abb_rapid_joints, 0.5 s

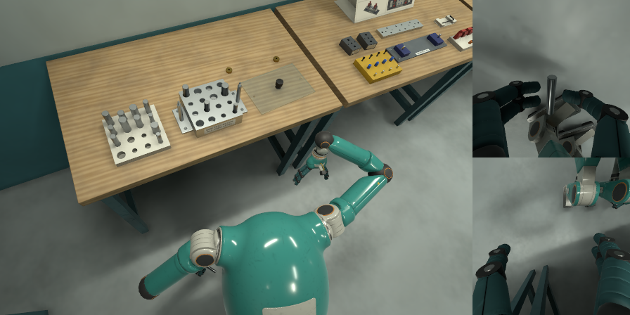R joints 90 90 -20 130 125 -114 -16, 371 -273 647, -35 1 -94, 2 100 0, 126, tips 0 -75 146, 12 74 147, -12 74 147. L joints 15 51 -44 106 -162 49 14, 127 254 114, -11 -13 -99, 76 -65 0, 29, tips 0 24 130, 12 -23 131, -12 -22 131. Torso joints 87. Base. Camera -9 237 1771, 42 -15 -89, -17 -98 8
T_ROB_R: MoveAbsJ [89.8,90.3,-19.6,129.8,124.6,-114.0,-16.1], vmax, fine, tool0;
T_ROB_R: g_MoveTo 126.1;
T_ROB_R: Set_thumb [0.0,-74.9,145.6];
T_ROB_R: Set_index [11.5,73.7,146.7];
T_ROB_R: Set_middle [-11.5,73.7,146.7];
T_ROB_L: MoveAbsJ [14.8,50.6,-44.4,106.4,-162.1,49.2,14.1], vmax, fine, tool0;
T_ROB_L: g_MoveTo 29.5;
T_ROB_L: Set_thumb [0.0,23.9,129.8];
T_ROB_L: Set_index [11.5,-22.9,130.8];
T_ROB_L: Set_middle [-11.5,-22.4,130.8];
Set_torso [87.4];
Set_base [0.0,0.0,0.0];

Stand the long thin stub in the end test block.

T_ROB_R: Set_index [11.5,73.6,146.8];
T_ROB_R: Set_middle [-11.5,73.6,146.8];
T_ROB_L: MoveAbsJ [16.5,48.6,-45.1,101.3,-160.8,46.2,12.6], vmax, fine, tool0;
T_ROB_L: g_MoveTo 29.7;
T_ROB_L: Set_thumb [0.0,23.9,129.9];
T_ROB_L: Set_index [11.5,-22.7,130.8];
T_ROB_L: Set_middle [-11.5,-22.6,130.6];
